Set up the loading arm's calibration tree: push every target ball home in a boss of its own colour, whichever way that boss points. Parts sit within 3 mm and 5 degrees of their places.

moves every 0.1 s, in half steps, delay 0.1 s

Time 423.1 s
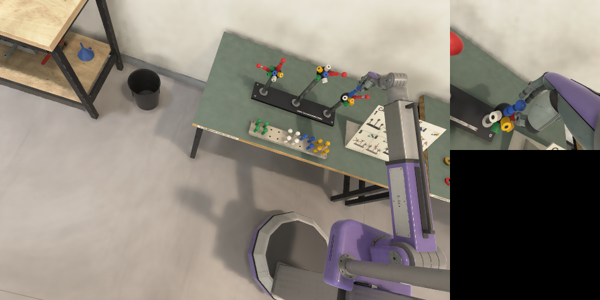C567 R722732430499600497532503595031t515524621i526571622m506570622r492528567l483531559e718685379

R501492498i499499500l500501508
R501480498r500501503l500501506
R502470497r500501503l500501506
R502462497r500501503
R501460498r500501503
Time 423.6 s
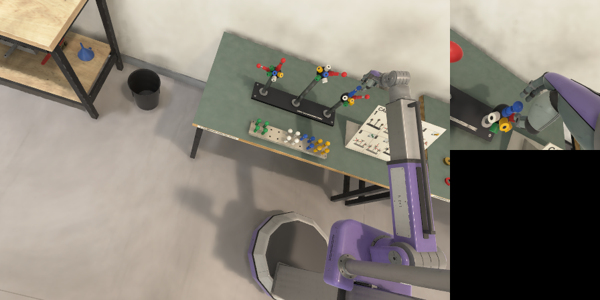C567 R722728430499600497532503595034t515523622i524572622m506572622r492530576l482531569e718682379

R501466498
R501476498l500501501
R502486497
Rt500501500
hold
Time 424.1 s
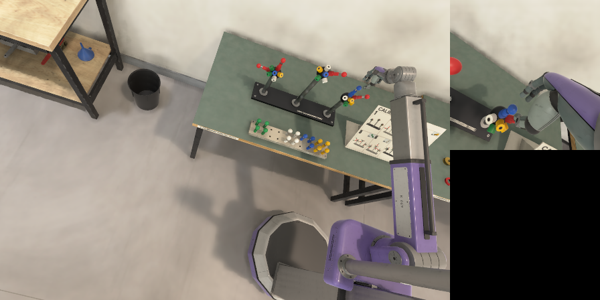C567 R722722430499600497532503595034t515523622i524572622m506572622r492531578l482532570e718676379

R501498498
R499498497
R494496491499504502500
R483494482498510503500
R469494470497516505500
R454496460497520505500
R441504447494522506500
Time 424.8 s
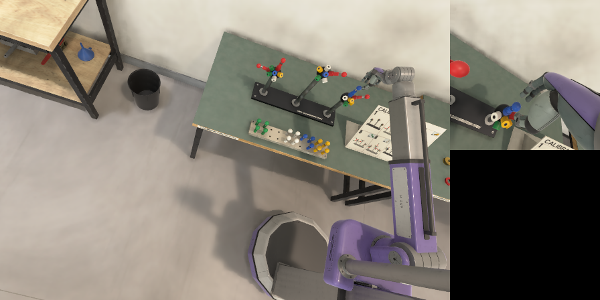C567 R718721427496600496537505593033t515524622i524572622m506572622r492531578l482532570e714675377

R433512439494522506500
R430526435494518506500
R430540435
R435554438
R440562441500496500500
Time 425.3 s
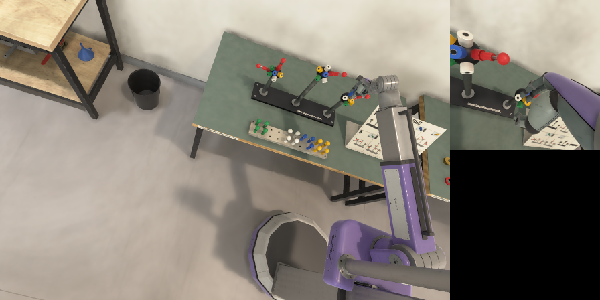C567 R701727412491599493551510585033t515524622i524572622m506572622r492531578l482532570e698679366

R447570446503490499500
R450576448504484498500
R454578450505482496500
R455580451505482496500
R457580453505482496500
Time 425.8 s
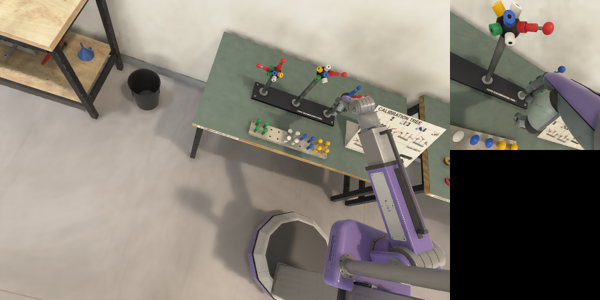C567 R687746399494600495543507590033t515524622i524572622m506572622r492531578l482532570e688696350

R459578454505482496500
R460578455505482496500
R467576459505484496500
R473576465504488498500
R480574472501492498500
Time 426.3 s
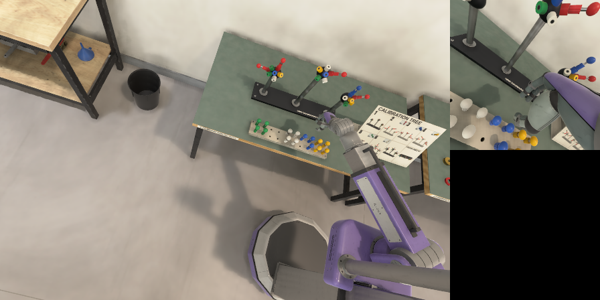C567 R676767388499600499529501596033t515524622i524572622m506572622r492531578l482532570e681715337

R488570482500494500500
R495562489
R499552494
R501542498
R501534498
